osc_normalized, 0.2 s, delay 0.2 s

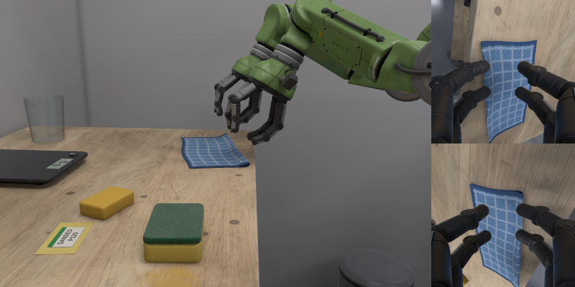R 513 -332 67, 49 12 -86, -84 -21 -51, 31, tips 18 -24 147, 18 24 147, -18 24 147, -18 -24 147. L 470 -161 66, 49 12 -86, 84 21 50, 32, tips 18 24 146, 18 -24 147, -18 -24 147, -18 24 147. Camera 461 593 240, 9 -96 -26, -100 -9 0

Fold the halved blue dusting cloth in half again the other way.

[0.014, 0.038, 0.009, -0.082, 0.016, 0.134, 0.46, 0.000, -0.006, 0.000, 0.000, 0.009, 0.001, 0.000, 0.000, 0.000, 0.000, 0.000, 0.000, 0.032, 0.149, 0.031, -0.005, 0.040, -0.028, 0.44, 0.000, 0.016, 0.006, 0.000, -0.015, 0.001, 0.000, -0.021, 0.001, 0.000, 0.015, 0.001]
